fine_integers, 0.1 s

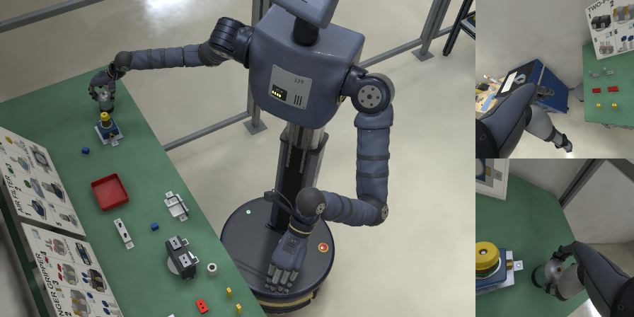R 130 -737 64, 1 0 -100, 31 -95 0, 43, tips 15 17 124, 24 75 125, 6 75 125, -10 43 56, -22 42 51. L 555 198 304, 0 0 -100, -100 0 0, 96, tips 15 12 123, 21 -106 124, 4 -106 125, -13 -107 122, -28 -104 102. Base. Camera 1194 388 1658, -53 -27 -80, -48 88 2
13046,-73726,6381,-30997,-4917,-141,4284,1496,1711,12439,2440,7482,12527,552,7507,12506,-999,4305,5619,-2202,4176,5065,55474,19834,30442,22215,-22212,-18,9600,1503,1198,12309,2111,-10566,12423,399,-10620,12530,-1256,-10690,12154,-2816,-10437,10222,0,0,0

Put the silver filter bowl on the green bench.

13170,-73567,5916,-31053,-4616,-34,2806,1878,6150,10743,2089,5080,11830,499,5322,11770,-1014,4285,5608,-2172,4176,5056,55409,19879,30456,22213,-22212,-5,9600,1501,1198,12309,2112,-10566,12423,399,-10620,12530,-1256,-10690,12154,-2816,-10437,10222,1,-4,0
